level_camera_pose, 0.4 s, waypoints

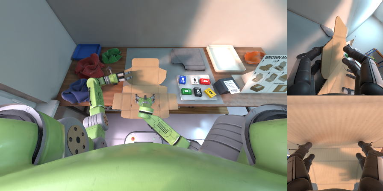R 11 709 331, 0 70 71, -100 0 0, 120, tips 18 -68 146, 18 68 147, -18 68 147, -18 -68 147. L -111 606 475, 90 12 41, 38 -67 -64, 40, tips 18 28 147, 18 -28 146, -18 -27 146, -18 28 147. Base. Head 0 64. Camera 738, 0 90 44, 100 0 0
R503677333500570571400500500120t500500500i500500500m500500500r500500500 L472652369590512541538433436040t500500500i500500500m500500500r500500500 B500500500 E500500

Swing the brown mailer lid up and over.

R503679332500571571400500500121t502503501i500503499r500500499 L472648361593504537534451420040m500504499
